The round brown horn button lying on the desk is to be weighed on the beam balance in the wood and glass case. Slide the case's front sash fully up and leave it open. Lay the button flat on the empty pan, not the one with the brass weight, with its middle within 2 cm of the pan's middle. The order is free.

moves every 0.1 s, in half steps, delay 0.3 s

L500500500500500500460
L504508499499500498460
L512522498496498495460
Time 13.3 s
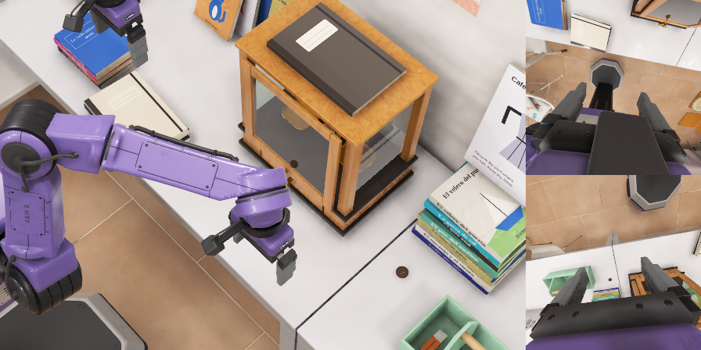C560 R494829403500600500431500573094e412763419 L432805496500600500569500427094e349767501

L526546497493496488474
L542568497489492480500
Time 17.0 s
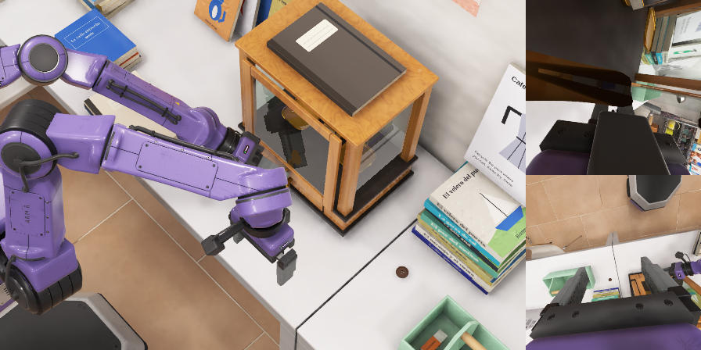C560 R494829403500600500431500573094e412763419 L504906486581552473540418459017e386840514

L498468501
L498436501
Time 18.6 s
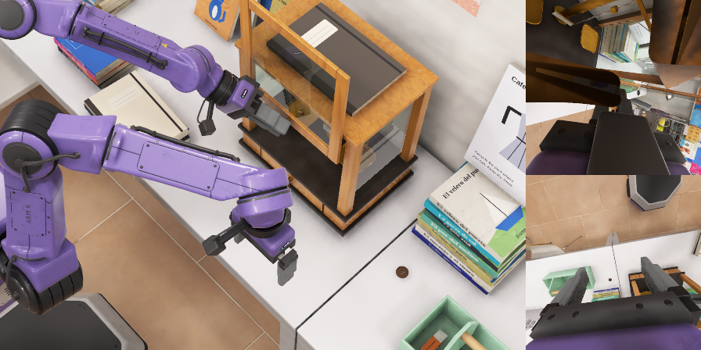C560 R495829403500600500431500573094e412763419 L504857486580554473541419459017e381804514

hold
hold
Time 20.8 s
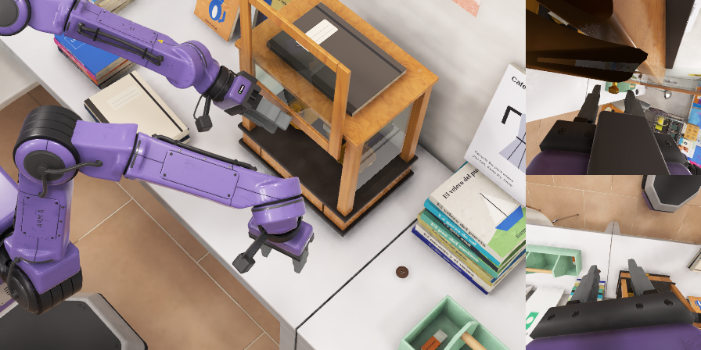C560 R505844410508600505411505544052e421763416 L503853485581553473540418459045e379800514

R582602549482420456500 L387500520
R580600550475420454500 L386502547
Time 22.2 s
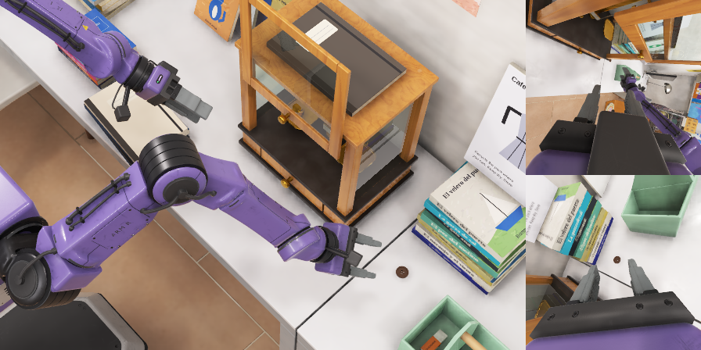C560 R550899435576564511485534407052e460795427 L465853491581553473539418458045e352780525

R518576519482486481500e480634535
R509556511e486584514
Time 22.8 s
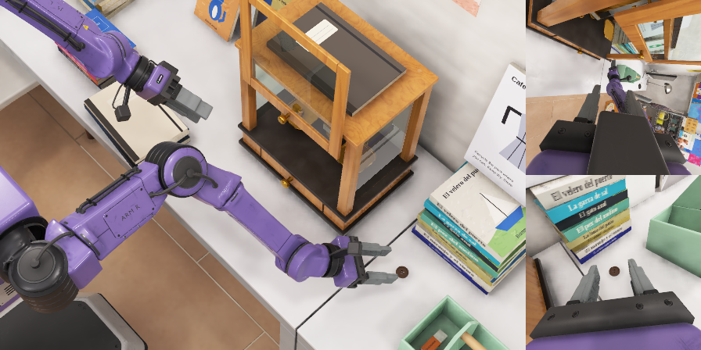C560 R560918441589543514515500401052e455834448 L466853491581553473540418458045e352780525

hold
R510506502
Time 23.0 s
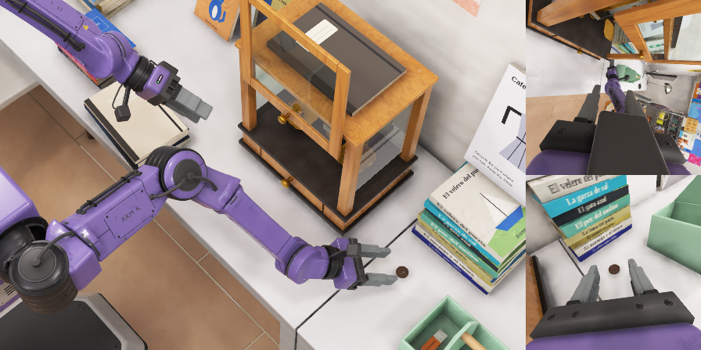C560 R560920441589542514515500401052e455836448 L465853491581553473540418458045e352780525

R519510505
R535520508e512536483
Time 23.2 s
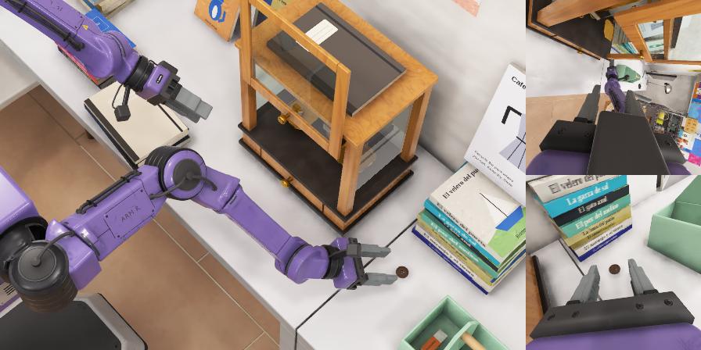C560 R560920442590542514515500401052e455836448 L465853491581553473540418458045e352780525

R543528511e509552480
R541534513
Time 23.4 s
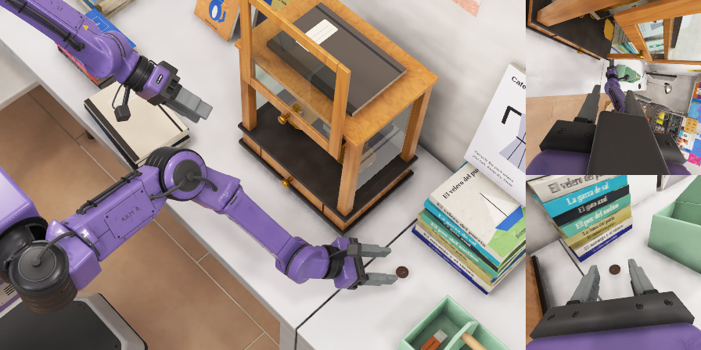C560 R561920442590542514515500401052e455836448 L465853491581553473539418458045e352780525

R535536510
R522530505
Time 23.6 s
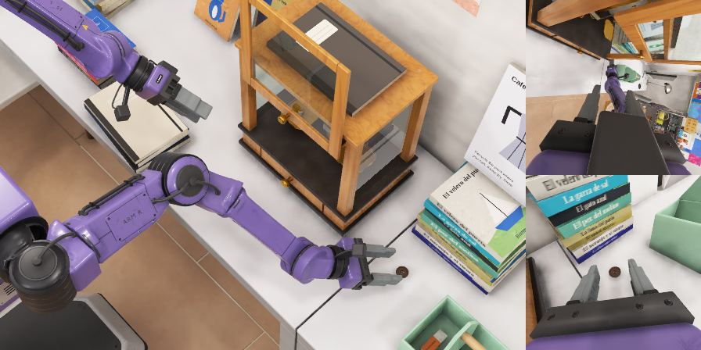C560 R564922442590542514515500401052e456839447 L465853491581553473539418458045e352780525

R513524503
R506514501
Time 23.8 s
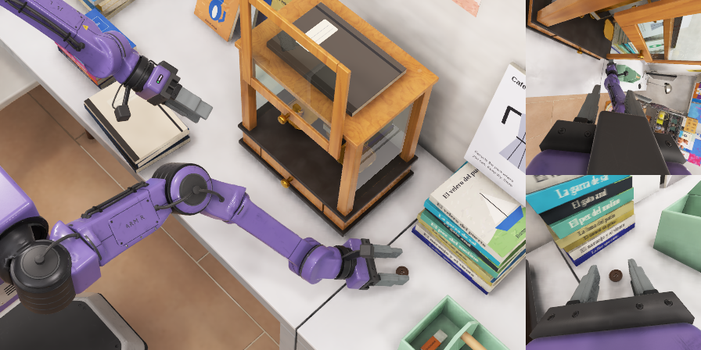C560 R568925443590542514515500401052e457844445 L466853491581553473540418458045e352780525

hold
hold
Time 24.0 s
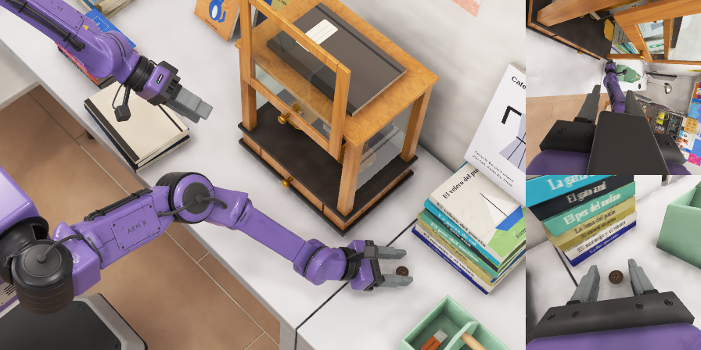C560 R570928444590542514515500401052e458848442 L466853491581553473540418458045e352780525

hold
R500500500500502500467
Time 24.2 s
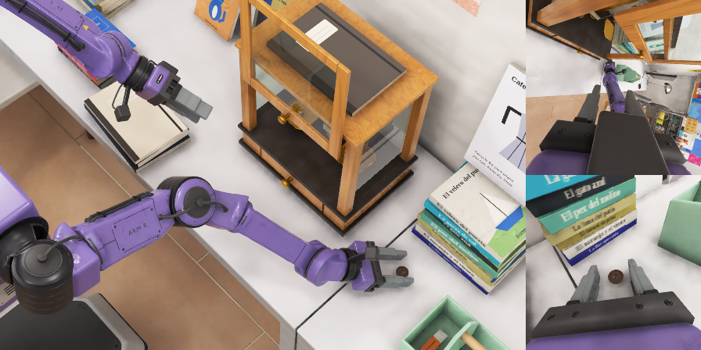C560 R570929444590542514515500401052e458850441 L466853491581553473540418458045e352780525

hold
hold
hold
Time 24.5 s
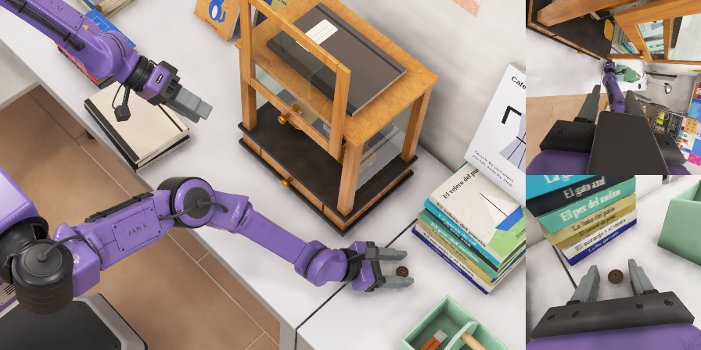C560 R570929444590542514515500401052e458850441 L465853491581553473540418458045e352780525

R500498500
R500486500
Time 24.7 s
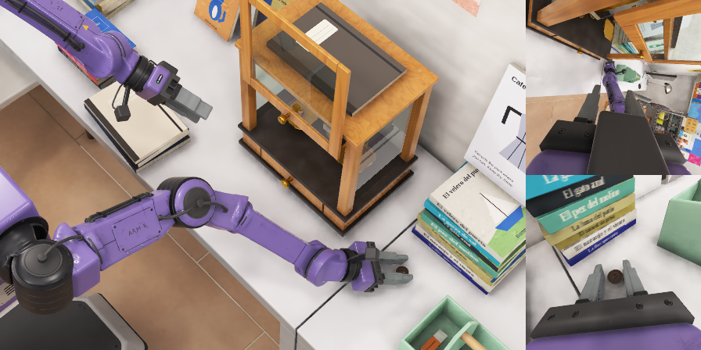C560 R570929444590542513515500401027e458850441 L465853491581553473539418458045e352780525

R496470501500500500490
R483450501
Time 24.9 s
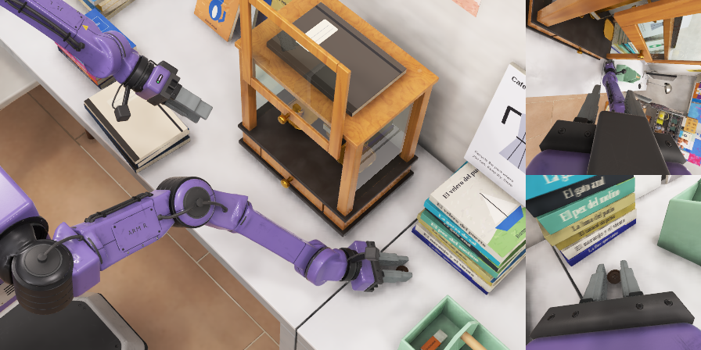C560 R570929444590542513514500401027e458850441 L465853491581553473540418458045e352780525

R470438501
R464442501
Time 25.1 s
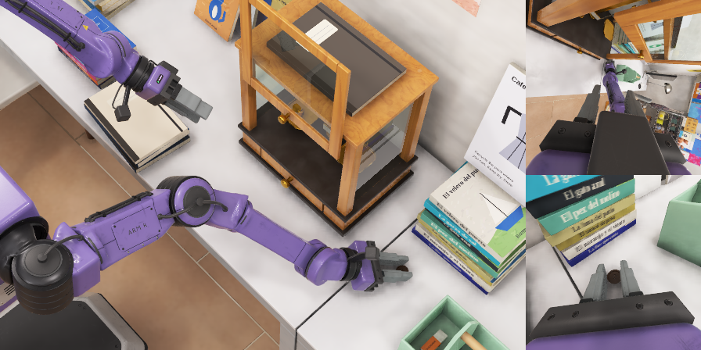C560 R570928444590542513514500401027e458850442 L466853491581553473540418458045e352780525

R470456501
R482476500
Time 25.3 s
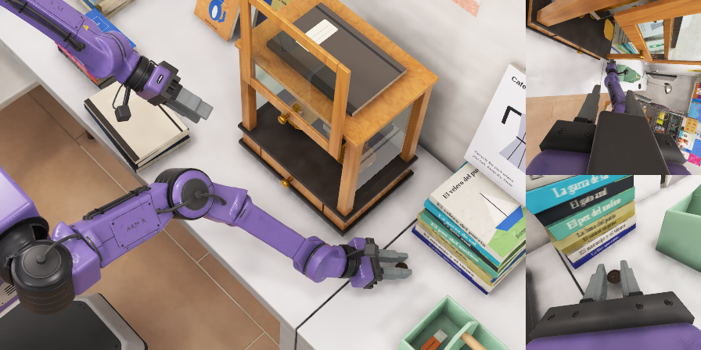C560 R569924444590542513514500401027e458846444 L466853491581553473540418458045e352780525

hold
hold
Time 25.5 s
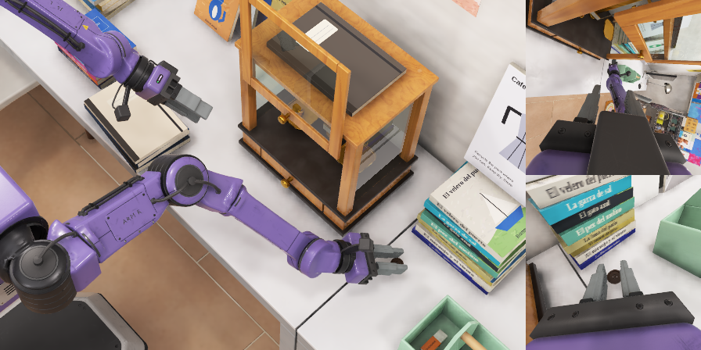C560 R566919444590542513514500401027e456840447 L465853491581553473539418458045e352780525

hold
hold
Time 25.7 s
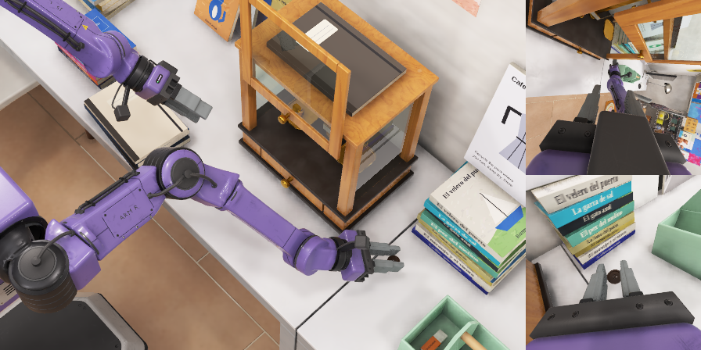C560 R564917444590542513514500401027e454837449 L465853491581553473539418458045e352780525

R487496503502496499500
R474490503502494499500
R450482505503488497500
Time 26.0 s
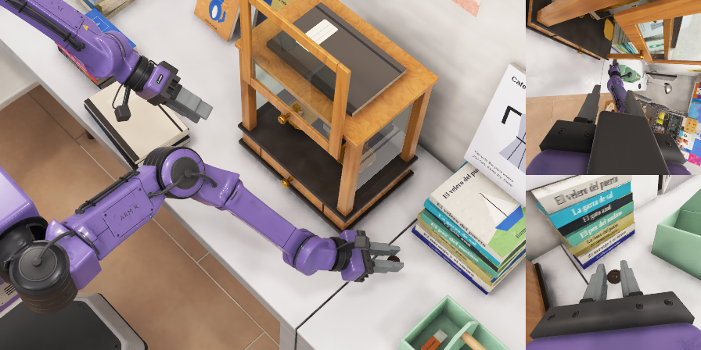C560 R564917444590542513514500401027e454837449 L466853491581553473540418458045e352780525

R431474508505484496500e469464528
R408464514508478494500
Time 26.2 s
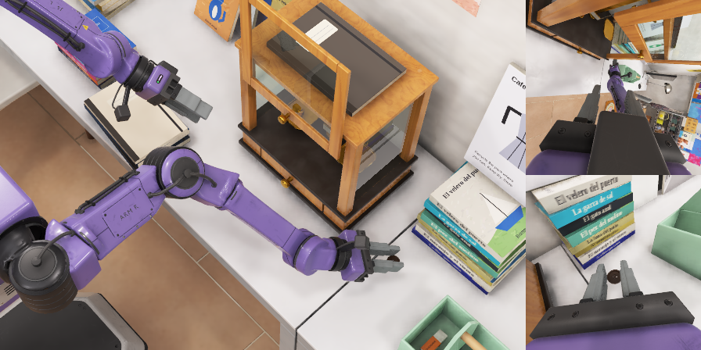C560 R564917444590542513515500401026e454837449 L465853491581553473540418458045e352780525

R392456519509474492500e451456535
R381454525511472491500e455440527 Le499498496
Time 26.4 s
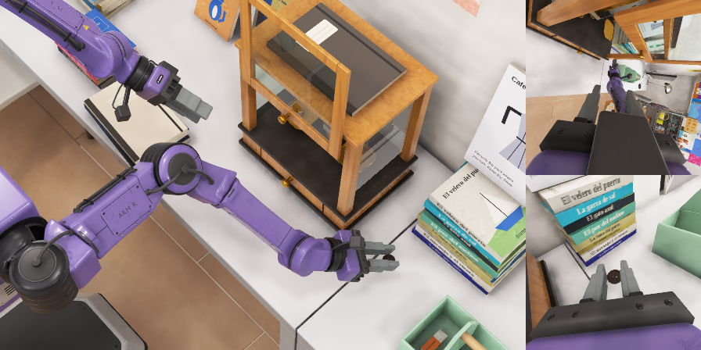C560 R561916445590542516517501402026e452835451 L466853491581553473540418458045e352780525

R376450532512470493500e469428513
R378452544512470493500e476420502
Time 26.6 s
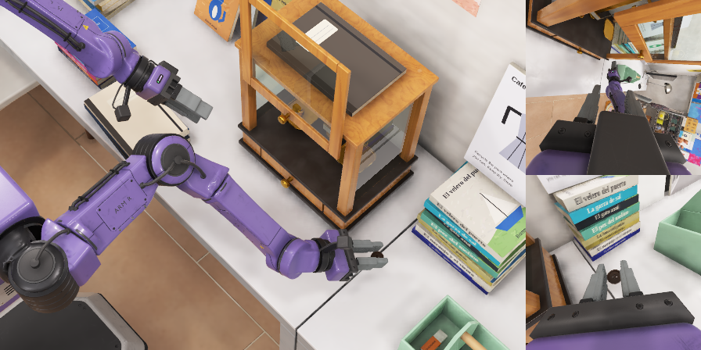C560 R553913445589540522523502403026e449831454 L466853491581553473540418458045e352780525

R381450557513468494500e482418494
R388452572513468494500e489420486
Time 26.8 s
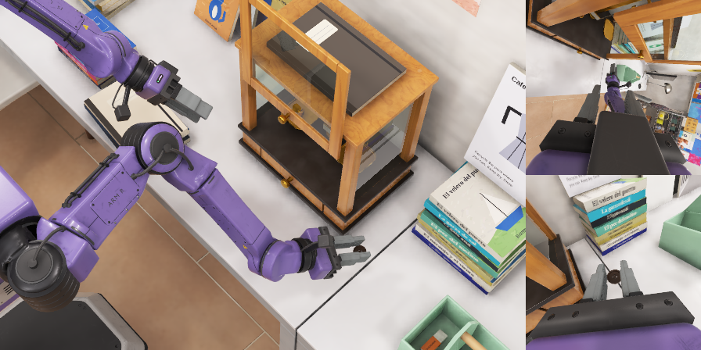C560 R543909447588537530531504405026e444827457 L466853491581553473539418458045e353779525

R402452586512468495500e484430487
R435456603508470494500e476446493
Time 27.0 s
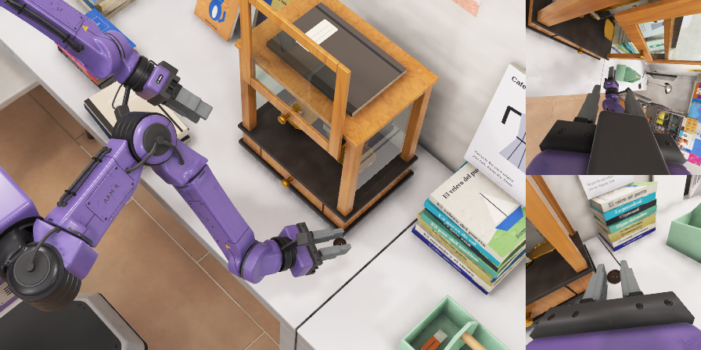C560 R533905450586534538538507408026e442820457 L465853491581553473540418458045e352779524

R474464613505474493500e485464494
R519476608501480492500e505484491
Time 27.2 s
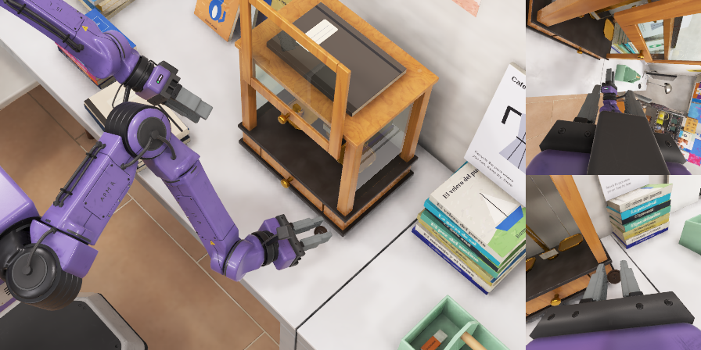C560 R523901456583531547546509412026e440813457 L465853491581553473540418458045e352779524

R557486598496488493500e523500487
R580496584492492494500e533514486
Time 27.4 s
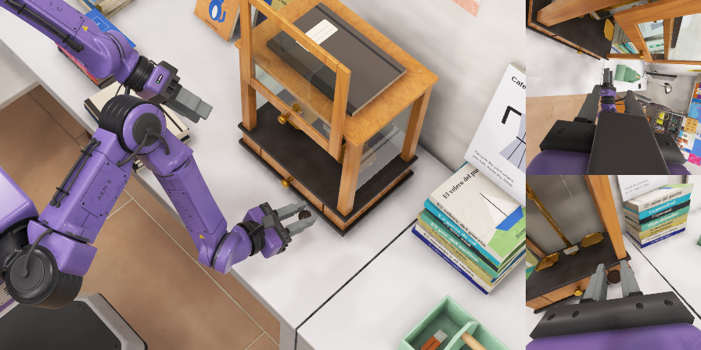C560 R516897464579529555554511417027e438808456 L465853491581553473540418458045e352779524

R588500575491496495500e534522488
R582500568492498496500e534524488
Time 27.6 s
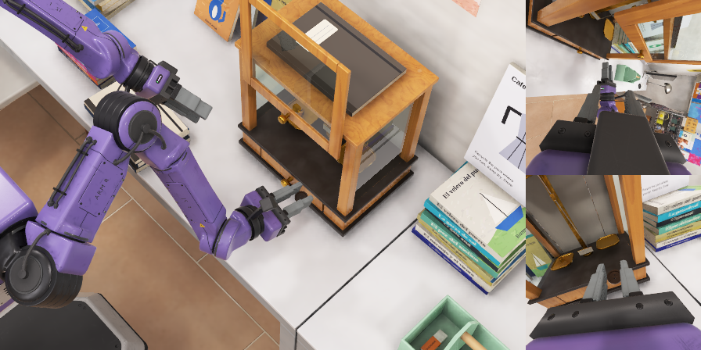C560 R516894473576526560560510420026e438806455 L465853491581552473539418458045e352779524

R572500560492498499500e531522487
R564498553492498499500e528520487
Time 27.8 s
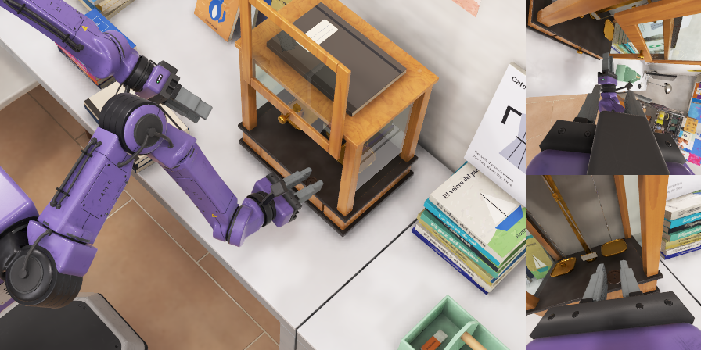C560 R522894481574526561562507422026e440807454 L465853491581553473540418458045e352779524

R559500547491498502500
R550504539490500503500
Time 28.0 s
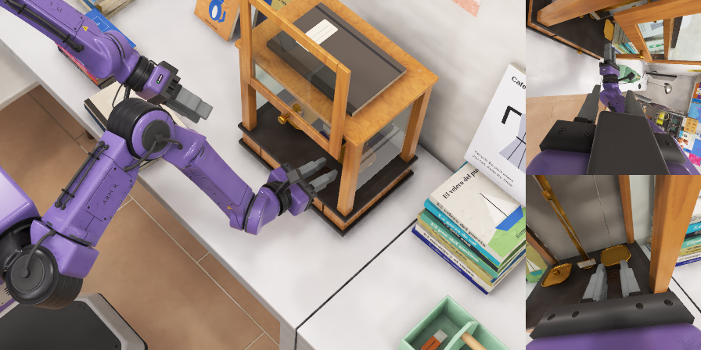C560 R530894487574526562563504422026e443809453 L466853491581553473540418458045e352779524

R539508528491500505500e513520497
R524510517492500506500e504516502
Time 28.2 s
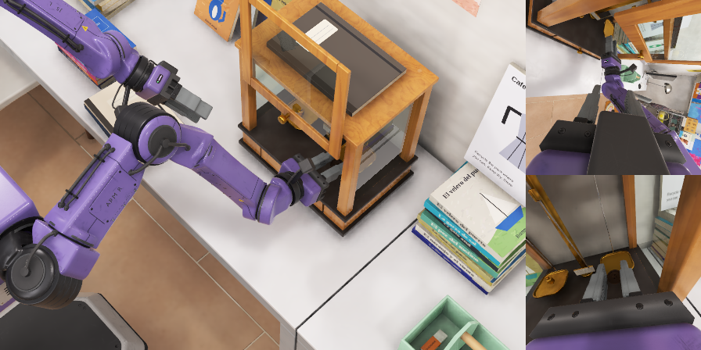C560 R535894492574528562563503423026e446811452 L465853491581553473540418458045e352779524

R513510510494500508500e500510503
R507508505495500507500e498504501
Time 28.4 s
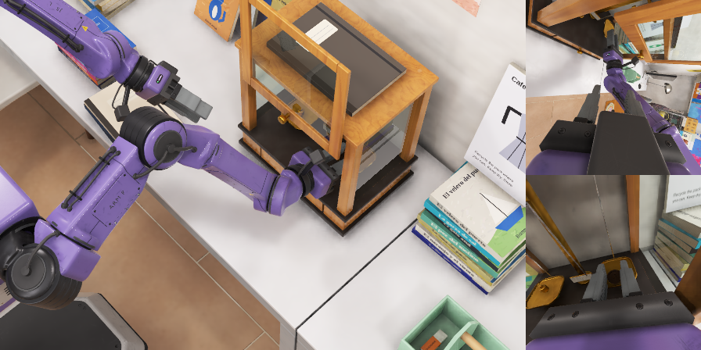C560 R540894496573530561564501423026e448813451 L465853491581553473540418458045e352779524

R505508503495500507500
R504508502494500505500
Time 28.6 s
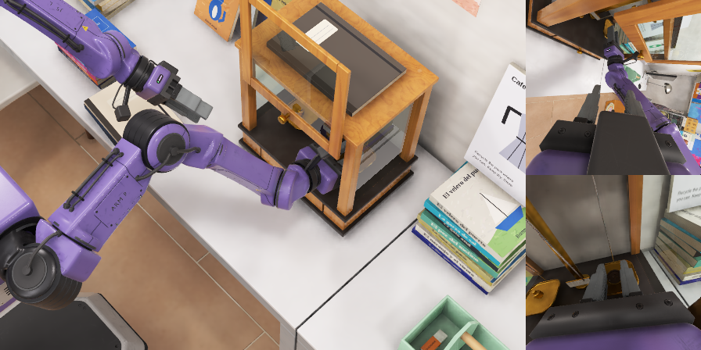C560 R543895498573533560564500423026e449814451 L466853491581553473540418458045e352779524

R504508502
R501506502497500503500
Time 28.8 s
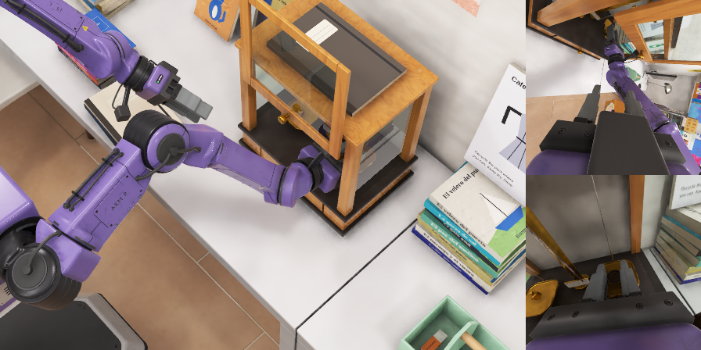C560 R543896498572535560564500423026e449815451 L465853491581553473540418458045e352779524

hold
hold
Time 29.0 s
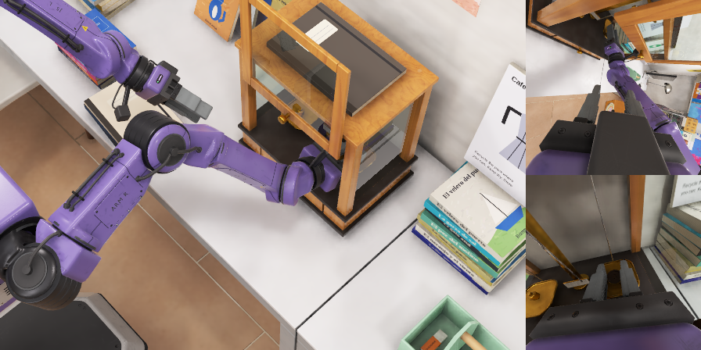C560 R544897498571537559564500423026e449815451 L465853491581553473540418458045e352779524

hold
R500500500500500500515
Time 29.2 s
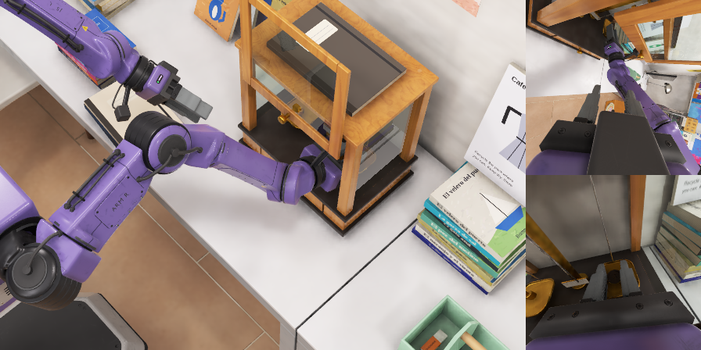C560 R544897499571538559564500423026e449815451 L465853491581553473540418458045e352779524

R500500500500500500513
hold
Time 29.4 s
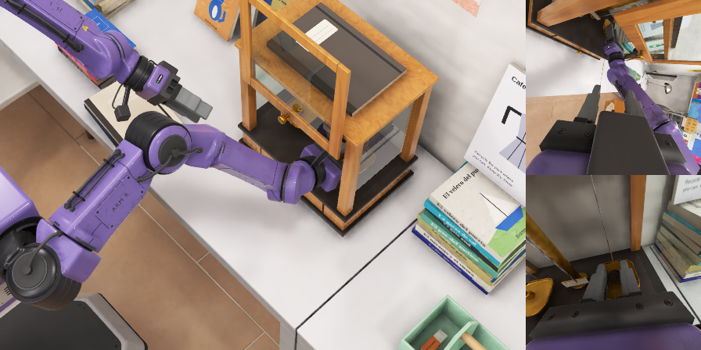C560 R544897499571539559564500423026e449815451 L465853491581553473540418458045e352779524

hold
R500498500
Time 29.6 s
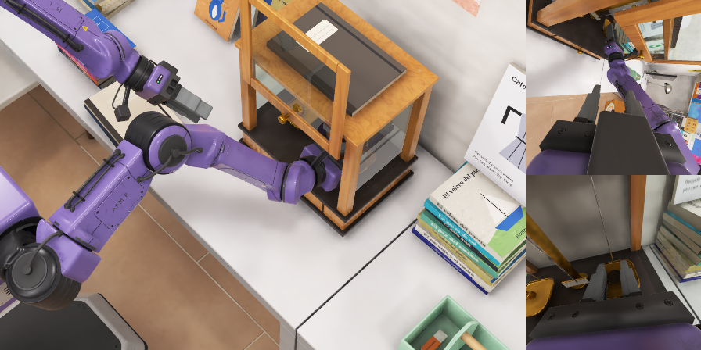C560 R544897499571539559564500423026e449815451 L465853491581553473540418458045e352779524

R499494498502502499500
R495490497505502496500
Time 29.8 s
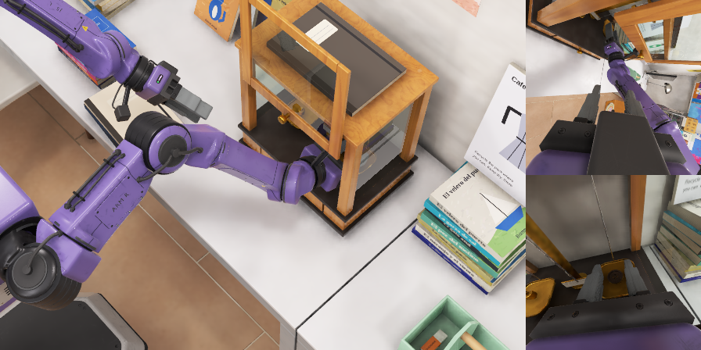C560 R544898499571539559564500423039e449815451 L465853491581553473540418458045e352779524

R492486494508502494500
R490484490508500491500
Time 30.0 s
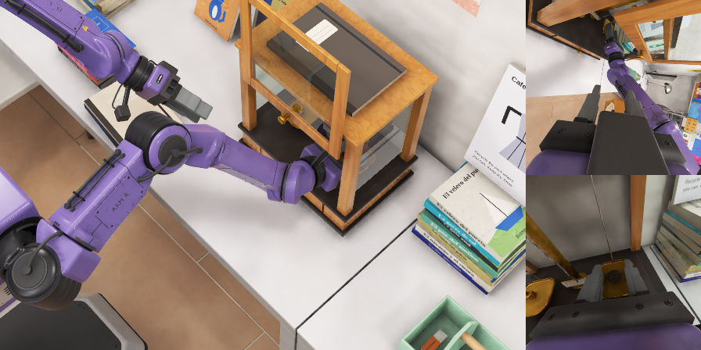C560 R544897499571539559564500423039e449815451 L465853491581553473540418458045e352779524

R476484481510500490500
R462486469511500491500
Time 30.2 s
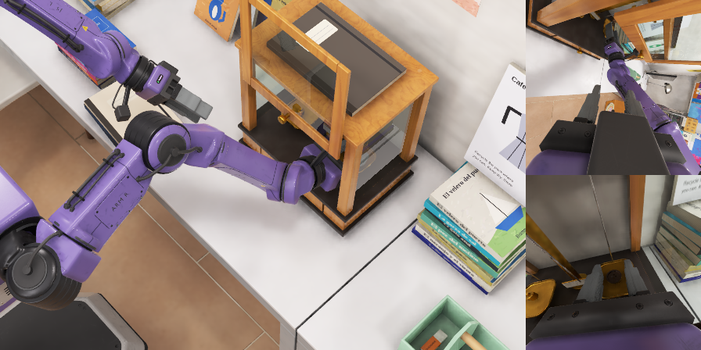C560 R544897498572538559563500423039e449815451 L466853491581553473540418458045e352779524

R447492455511502494500
R436494447510502497500e467478514
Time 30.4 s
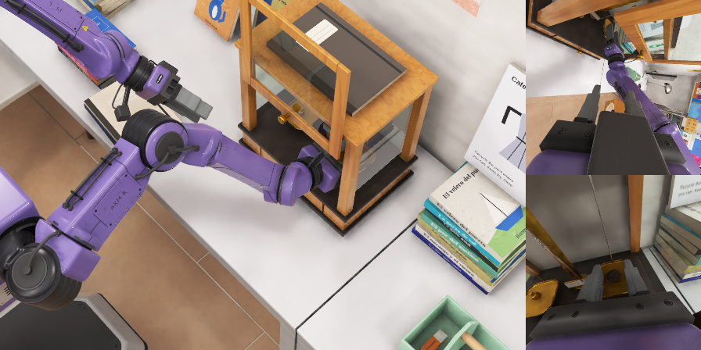C560 R543896498573535559563501422039e448815452 L465853491581553473540418458045e352779524

R428498440509502498500e467480514
R421500436508502501500e466478512
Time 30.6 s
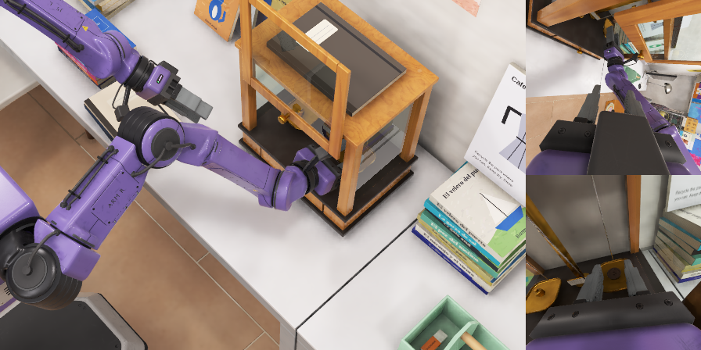C560 R540894496573531560563501423039e446814453 L466853491581553473540418458045e352779524

R415502428509504505500e474468503
R411500426511504507500e485464494
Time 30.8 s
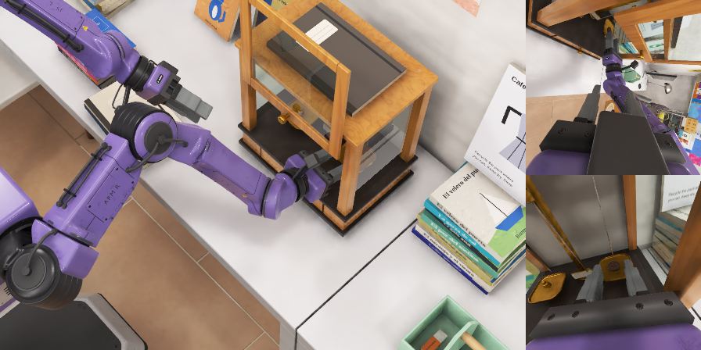C560 R535894491574528561563503422039e443812455 L466853491581553473540418458045e352779524

R414498431511504507500e488470495
R425500440508502506500e486480499
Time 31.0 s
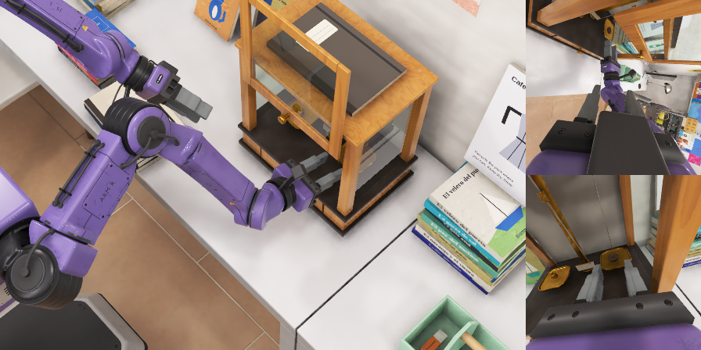C560 R529894486575527561562504422039e440810456 L465853491581553473540418458045e352779524

R442500455507500505500e492488499
R462500469505500503500e501488494
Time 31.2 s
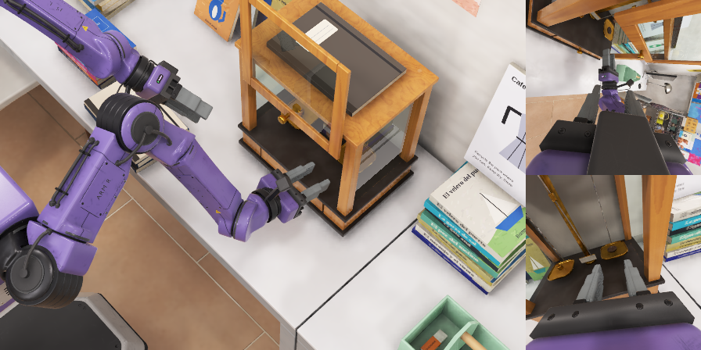C560 R521894480575527561561508421039e438807456 L466853491581553473540418458045e352780524

R479502484e506492495
R491502492
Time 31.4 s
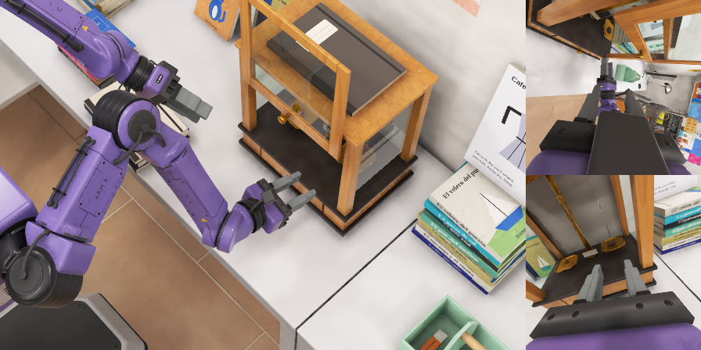C560 R514893474575526561560511421039e437805455 L465853491581553473539418458045e352779524

hold
hold
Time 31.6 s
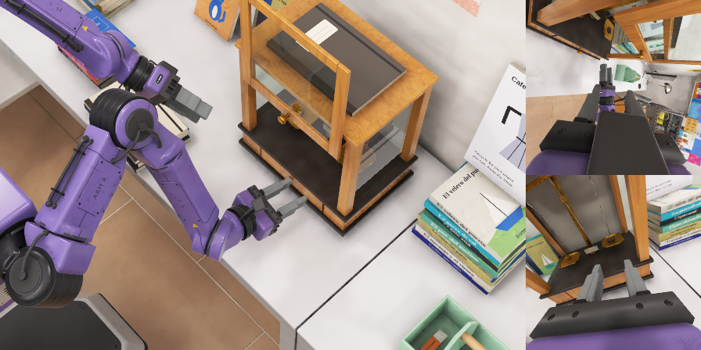C560 R510893471575526561560513421039e436804455 L465853491581553473539418458045e352779524

hold
hold
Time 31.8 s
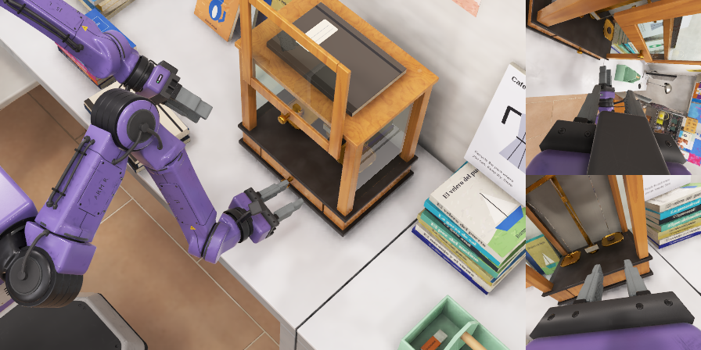C560 R509893470575526561560514421039e437803455 L465853491581553473540418458045e352779524

hold
hold
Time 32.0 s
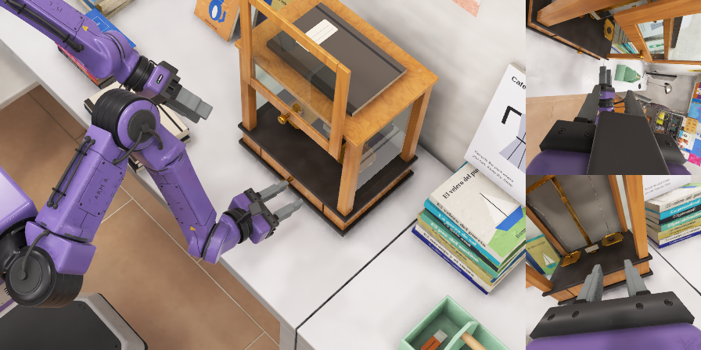C560 R509894470575526561560514421039e437803455 L465853491581553473540418458045e352779524

hold
hold
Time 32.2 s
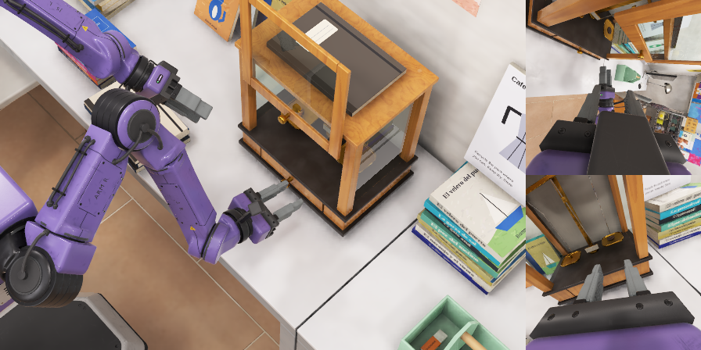C560 R509894470575526561560514421039e437803455 L465853491581553473540418458045e352779524

hold
hold
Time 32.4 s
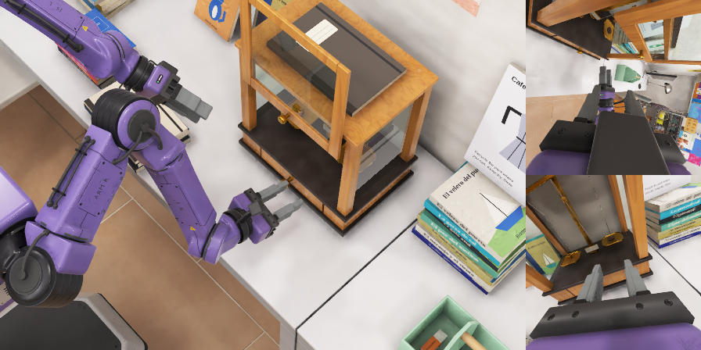C560 R509894470575526561560514421039e437803455 L465853491581553473540418458045e352779524

hold
